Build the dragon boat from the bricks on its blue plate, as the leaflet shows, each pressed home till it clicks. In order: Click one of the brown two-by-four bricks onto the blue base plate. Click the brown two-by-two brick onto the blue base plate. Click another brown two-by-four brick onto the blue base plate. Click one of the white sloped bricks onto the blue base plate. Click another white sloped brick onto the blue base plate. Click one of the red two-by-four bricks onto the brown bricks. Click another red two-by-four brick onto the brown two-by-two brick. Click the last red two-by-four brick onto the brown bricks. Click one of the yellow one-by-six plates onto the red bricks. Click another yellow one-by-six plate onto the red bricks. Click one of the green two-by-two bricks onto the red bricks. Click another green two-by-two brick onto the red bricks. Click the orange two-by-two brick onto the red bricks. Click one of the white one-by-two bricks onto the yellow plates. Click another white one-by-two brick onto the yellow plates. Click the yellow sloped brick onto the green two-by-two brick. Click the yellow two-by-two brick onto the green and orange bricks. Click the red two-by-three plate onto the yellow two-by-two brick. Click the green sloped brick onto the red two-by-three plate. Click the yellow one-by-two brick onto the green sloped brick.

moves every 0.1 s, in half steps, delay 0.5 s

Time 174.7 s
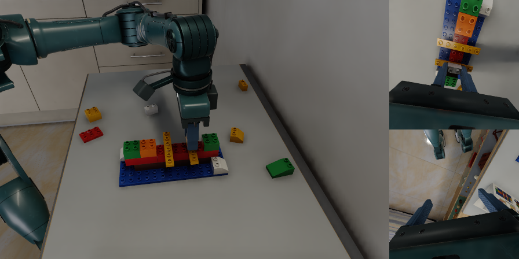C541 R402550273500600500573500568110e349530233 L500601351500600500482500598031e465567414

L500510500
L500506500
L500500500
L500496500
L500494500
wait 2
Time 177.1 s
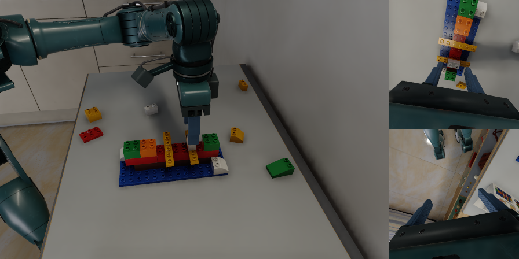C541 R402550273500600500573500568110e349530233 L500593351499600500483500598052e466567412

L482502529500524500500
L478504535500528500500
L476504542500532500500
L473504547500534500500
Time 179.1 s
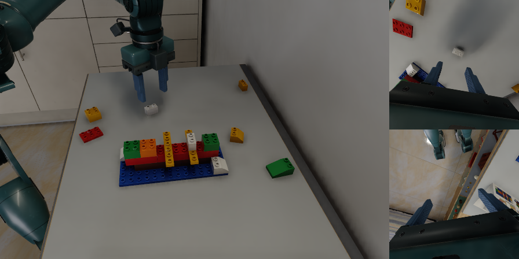C541 R402550273500600500573500568110e349530233 L475600390500600500574500567055e423544445

hold
hold
L502506499
L502514499
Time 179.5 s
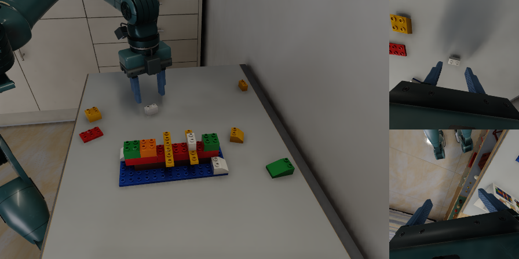C541 R402550273500600500573500568110e349530233 L473605394500600501583500555055e419544446

L503522501
L501526502
L500528500
L498528501
L500524500
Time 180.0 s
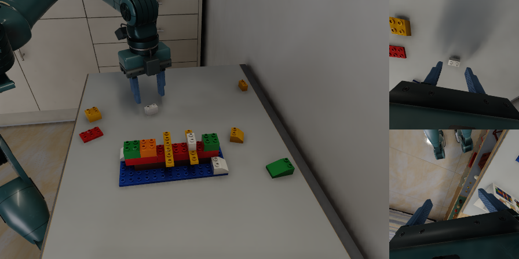C541 R402550273500600500573500568110e349530233 L473606394500600501584499555055e419544446

L500520500
L500512500
hold
hold
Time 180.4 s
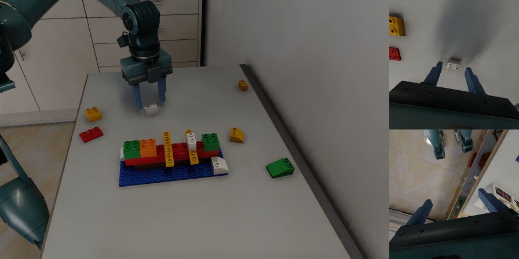C541 R402550273500600500573500568110e349530233 L473611394500600501584499555055e420544446

L500500500500500500467
hold
hold
hold
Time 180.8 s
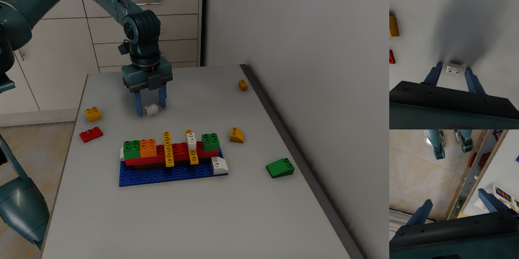C541 R402550273500600500573500568110e349530233 L473615394500600501584499555055e421544446

hold
hold
hold
hold
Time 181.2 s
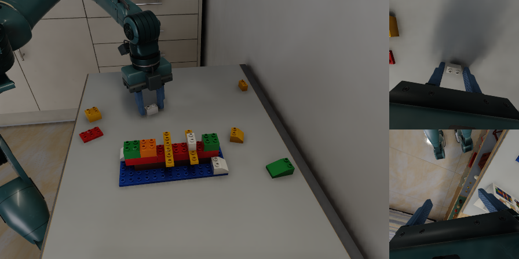C541 R402550273500600500573500568110e349530233 L473615394500600501584499555035e420544446

L502490499e499508503
L500480500
L500474500500496500500
L500470500500494500500
L500464500500486500500
L499460498500480500500
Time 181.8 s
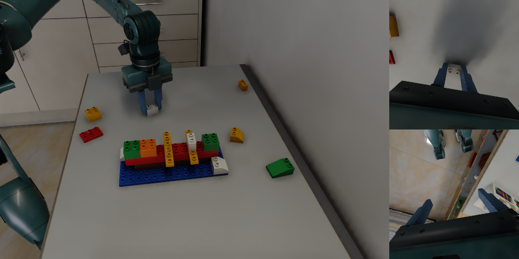C541 R402550273500600500573500568110e349530233 L473614394500600501584499555031e420545446

L501458496500474500500
L503456489500472500500
L507464475499468503500
L511476463501468502500
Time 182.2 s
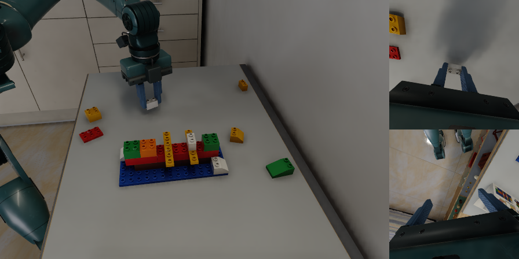C541 R402550273500600500573500568110e349530233 L473608394500600501581499559031e419544446

L516488453500466500500
L519492448500464500500
L518494446500464500500
L518494446500462500500e558520477
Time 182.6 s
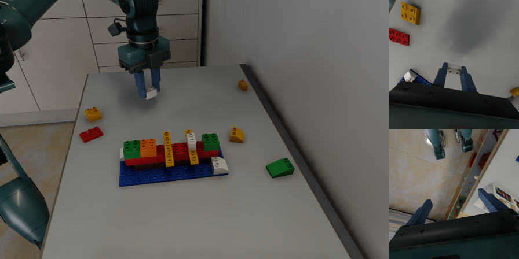C541 R402550273500600500573500568110e349530233 L474599391500600501567500574031e421543445

L518494446499462498500
L518496446499464498500
L516494444500464500500
L516492444498464501500
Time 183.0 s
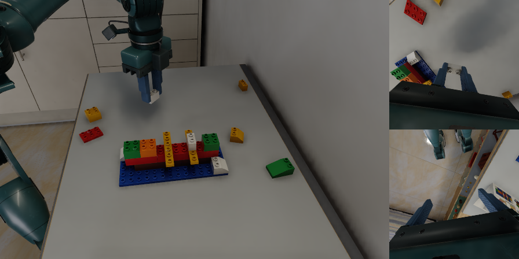C541 R402550273500600500573500568110e349530233 L477597381499600501546499589031e432544441

L518492446498466501500
L519494448500468500500
L517496450500470500500
L514496453500472500500
